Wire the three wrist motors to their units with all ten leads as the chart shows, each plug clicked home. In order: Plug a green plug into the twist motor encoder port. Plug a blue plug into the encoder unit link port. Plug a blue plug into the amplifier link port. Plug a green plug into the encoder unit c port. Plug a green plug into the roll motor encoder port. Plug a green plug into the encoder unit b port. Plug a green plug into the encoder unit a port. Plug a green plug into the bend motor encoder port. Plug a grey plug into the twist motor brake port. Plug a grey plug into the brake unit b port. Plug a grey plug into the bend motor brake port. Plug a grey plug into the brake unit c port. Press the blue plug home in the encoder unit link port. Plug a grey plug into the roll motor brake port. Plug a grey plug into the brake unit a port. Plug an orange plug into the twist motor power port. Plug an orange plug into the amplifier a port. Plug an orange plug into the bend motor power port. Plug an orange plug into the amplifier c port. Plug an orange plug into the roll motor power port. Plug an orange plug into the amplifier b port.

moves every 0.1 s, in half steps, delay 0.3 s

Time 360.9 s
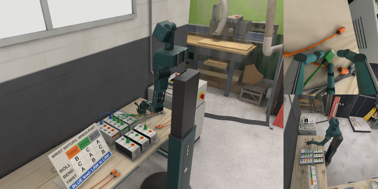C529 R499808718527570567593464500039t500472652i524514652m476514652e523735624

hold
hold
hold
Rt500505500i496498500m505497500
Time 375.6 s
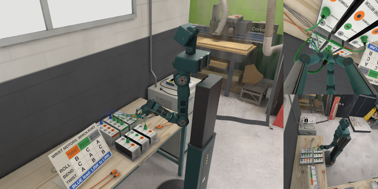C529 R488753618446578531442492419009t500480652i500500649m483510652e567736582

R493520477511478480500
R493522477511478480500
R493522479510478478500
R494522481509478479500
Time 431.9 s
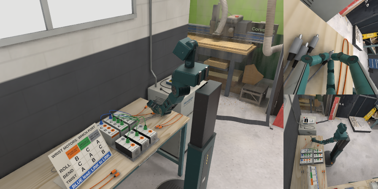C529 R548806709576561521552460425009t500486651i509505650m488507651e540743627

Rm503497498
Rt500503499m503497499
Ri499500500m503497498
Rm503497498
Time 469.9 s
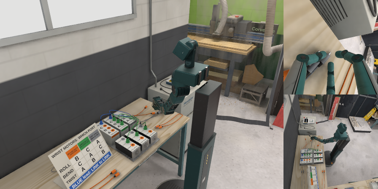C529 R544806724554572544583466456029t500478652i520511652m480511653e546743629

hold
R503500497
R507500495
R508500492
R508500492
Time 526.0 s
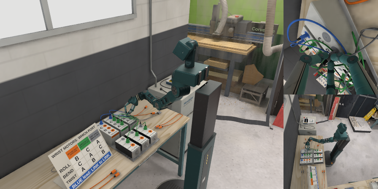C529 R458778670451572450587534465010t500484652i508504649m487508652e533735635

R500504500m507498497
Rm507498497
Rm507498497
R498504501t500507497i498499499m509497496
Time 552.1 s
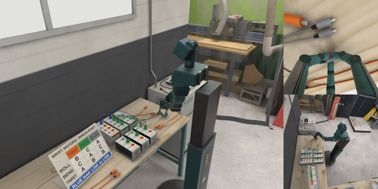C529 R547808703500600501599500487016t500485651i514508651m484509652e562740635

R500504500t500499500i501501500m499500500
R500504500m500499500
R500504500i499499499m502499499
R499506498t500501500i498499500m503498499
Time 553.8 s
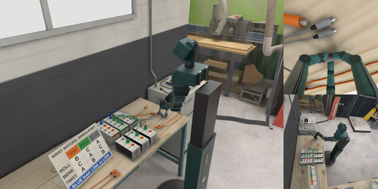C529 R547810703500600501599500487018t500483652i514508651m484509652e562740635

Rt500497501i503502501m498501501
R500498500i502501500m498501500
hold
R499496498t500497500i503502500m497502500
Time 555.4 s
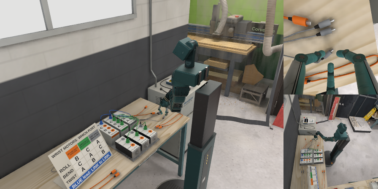C529 R547802703500600501599500487035t500474653i523513653m478513652e562741634

R494504496523492488500t500502499i498499499m502499499
R493504494527492487500t500505499i494497498m505497498
R493502494526494485500t500501500i499499500m501499500
R492502492526494485500t500503499i496497499m504498499
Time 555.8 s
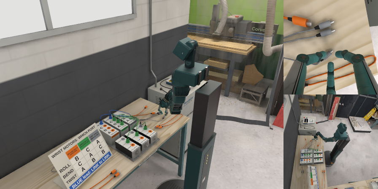C529 R546803703505599511599497489029t500478652i520512652m480511652e561744630

R494500492527494487500t500498501i502501501m498501501
R494500492527492487500
R496502491527492487500m498501501
R496504491525494487500
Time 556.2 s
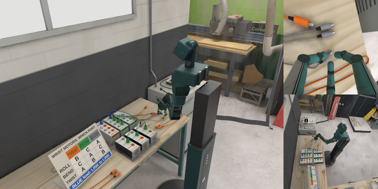C529 R545803702514594530599488493021t500481651i516509651m484509651e559750619

R498504490525494487500
R498504490526492485500
R498504490526492485500
R497504488526492485500
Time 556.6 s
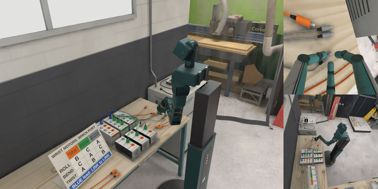C529 R544803701520585548598480495025t500479652i518511652m482511652e558755608

R498506490524494486500
R499506492520494490500
R500504494512496493500
hold
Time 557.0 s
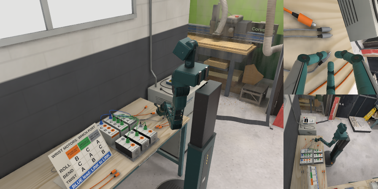C529 R544804699526572564595470495026t500479653i518511652m482511652e558757597

hold
hold
R500502500
R500506500
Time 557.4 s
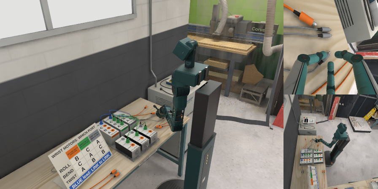C529 R544804698527566570594467495026t500479653i518511652m482511652e559758592

R500508500
R499510498
R499510498503500501500
R499510498
R500510500
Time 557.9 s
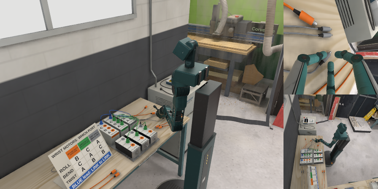C529 R544805698527566570594467495026t500479653i518511652m482511652e559758592

R500510500
R500506500
hold
hold
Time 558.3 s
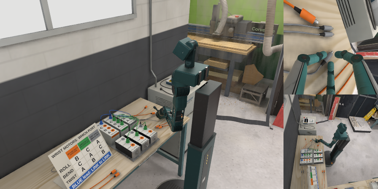C529 R544807698527565571594467495026t500479653i518511652m482511652e559758592

Rt500501500i499500500m501500500
R502502499t500505498i495497498m505497498
R501504497t500502500i499499500m501499500
R501504497497502499500t500502499i498499499m502499499
R501502497t500504499i495497498m505497498
R500502500500500500500t500500501i500500501m500500501
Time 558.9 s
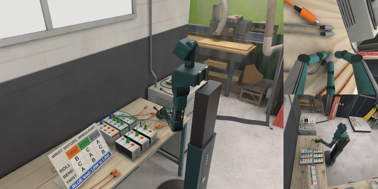C529 R544808698527565571594467495023t500481652i517510652m483510652e559758592

Rt500502499i497498499m503498499
R502502499i499500500m501500500
R502504499t500502499m502499499
hold
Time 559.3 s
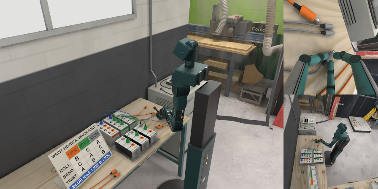C529 R544809698528566570594467494015t500484652i514508651m486508651e559758592

R500504500
R500500500t500501500i501500500m500500501
hold
Ri501500501
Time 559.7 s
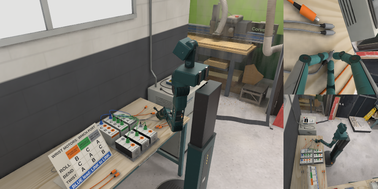C529 R544809698527565570594467494015t500484651i513508651m486508651e559758592

Rm501499499
hold
hold
R500502500t500500501m501500500
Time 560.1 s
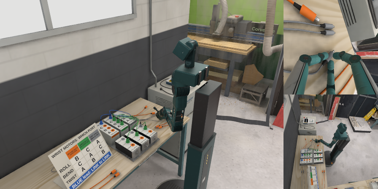C529 R544809698527566570594467494015t500484652i514508651m486508652e559758592

Ri501501500m499500500
R500502500t500499500
Rt500501499i500500499m501499499
R500502500t500505498i495497498m506497498
Rt500504499i497498499m504498499
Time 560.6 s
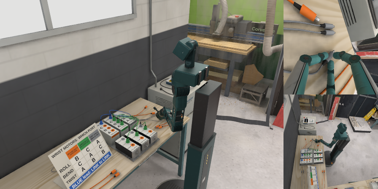C529 R544809697527566570594467494016t500483652i514508652m486508651e559758592

Rm503498499
hold
hold
hold
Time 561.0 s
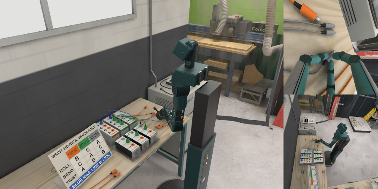C529 R544810697527566570594467494013t500484652i512507650m486508651e559758592

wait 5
R500502500
hold
R500504500
hold
R500506500t500503498i499499499m504498498
Rt500504498i498499499m505497498
R500506500t500505497i497498498m506497497
Rt500506497i496498498m507496496
R500506500t500507497i496498498m508495496
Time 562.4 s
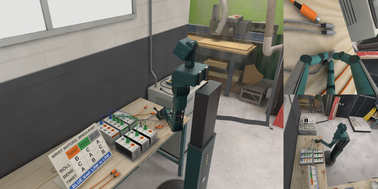C529 R544810697527565571594467494013t500484652i511507650m487508651e559758592

Ri496498498
Rt500507497m508495496
R500502500
R500498500
R500492500
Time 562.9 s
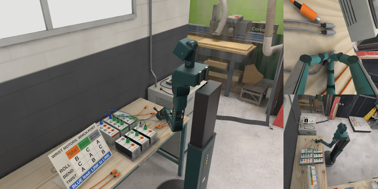C529 R544810698527565571594467494008t500485651i506504647m487507651e559758592

R500486500t500506498i501501501m507496497
R500484500t500503499i505503503m503498499
R500486500t500502499i506503503m502498499
R500488500
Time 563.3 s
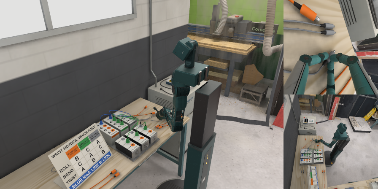C529 R544809698527566570594467494008t500484651i505503647m487508651e559758592

hold
Rt500504499m503498499
hold
hold
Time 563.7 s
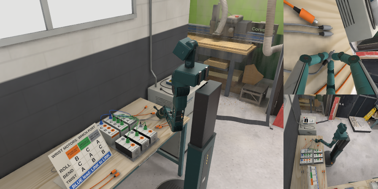C529 R544806697527566570594467494013t500484652i511506650m486508651e559758591

R500492500t500504498i498499499m506496497
R500484500
R500480500t500505498i497499499m507496497
R498482501
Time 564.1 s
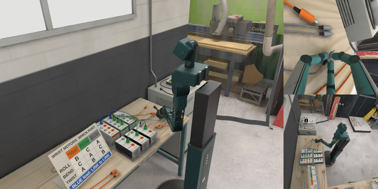C529 R544806697527566570594467494013t500484652i511506650m486508652e559758591

R490486502497500503500m506496497
R477488503492502508500
R464486502486502514500
R456480503482502518500
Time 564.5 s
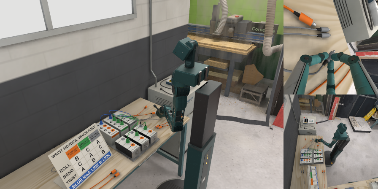C529 R544802697527566570594467494011t500484652i509505649m486508652e559758591

R452480500480502519500
R452478498481502517500
R451478497479502517500
R453476496479502517500
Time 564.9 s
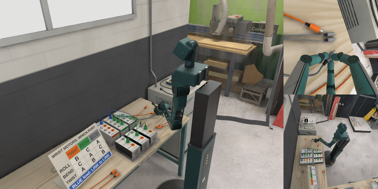C529 R536799698521575562597477496011t500484652i508505649m486508652e557757596

R453476496479502517500
R453478496481502517500
R452476498480502515500
R451476497478502516500
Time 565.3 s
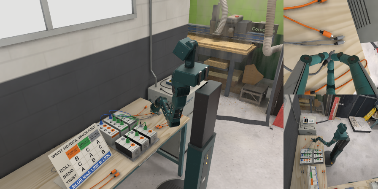C529 R526795696512586550599488497011t500484652i508505649m486508652e555756604

R453472496478502516500
R456474494478504514500
R456472494479502513500
R456472492480502515500
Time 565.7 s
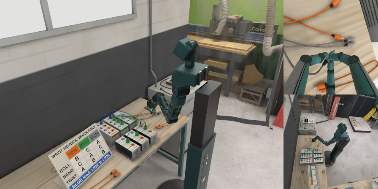C529 R515790695502593536600499496011t500484652i508505649m486508652e551753612

R456472492480502515500
R456472492479502513500
R458472492479502513500
R457472490478502514500
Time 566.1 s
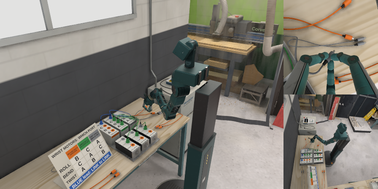C529 R505784693493597522599508494011t500484652i508505649m486508652e548749619

R456474488479502513500
R457474490479502511500
R457474490479502511500
R457472490479502513500
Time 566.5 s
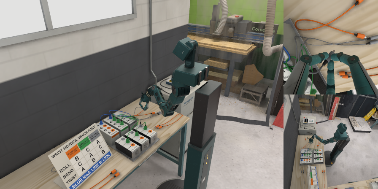C529 R496778691484599506598516490011t500484652i508505649m486508652e545745626

R456472488479500513500
R457472485479500511500
R457474481479502511500
R457476481480502510500
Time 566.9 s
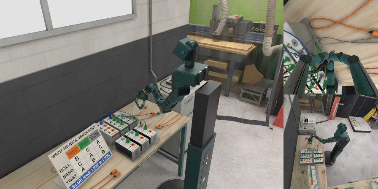C529 R486773688476597491596522486011t500484652i508505649m486508652e541741631

R457478481480502510500
R455480480479502511500
R456484477479502511500
R459488474480500508500
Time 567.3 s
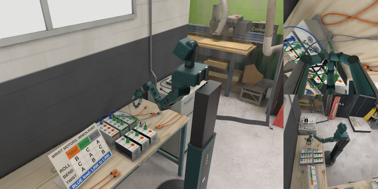C529 R477767684469592477595527482011t500484652i508505649m486508652e538737635

R462492470480500508500
R461496469480502508500
R461500469480502508500
R462502470482502508500
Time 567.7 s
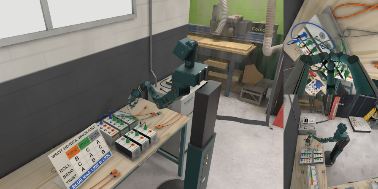C529 R468764678463585463593530477011t500484652i508505649m486508652e534734637

R470502476484502504500
R480502484490502502500
hold
hold
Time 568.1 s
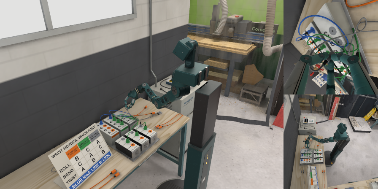C529 R460764671458577452591531471010t500484652i508505649m486508652e532733636

hold
R500500500
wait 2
R500504500498498501500
R500510500
R500512500
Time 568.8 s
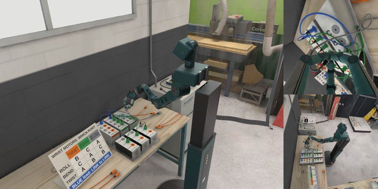C529 R458764670457575450590531470010t500484652i508505649m486508652e531733636

R500512500
R498510501
R498510501
R500510500
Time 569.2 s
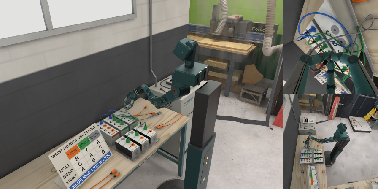C529 R458765670458575449590531470010t500484652i508505649m486508652e531732636

R500512500
R500512500499500503500
R500512500
R500510500
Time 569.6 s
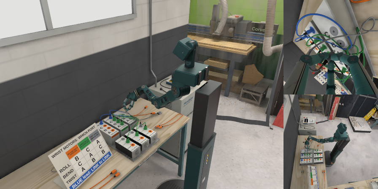C529 R458768670458575449590531470010t500484652i508505649m486508652e530732636

R500510500
R500512500
R500512500
R501512502
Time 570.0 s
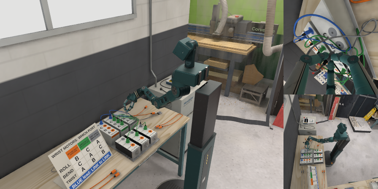C529 R458770670457574449590532470010t500484652i508505649m486508652e531732636

R501512502
R501512502
R500512500
R500510500
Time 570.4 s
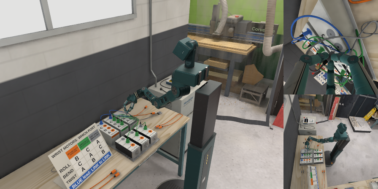C529 R458773670457574449590531470010t500484652i508505649m486508652e531732637

R500506500
R500506500
R500506500
R500504500500498500500
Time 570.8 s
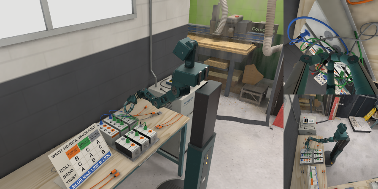C529 R458775670457574449590532470010t500484652i508505649m486508652e530732637

hold
hold
hold
R501500497
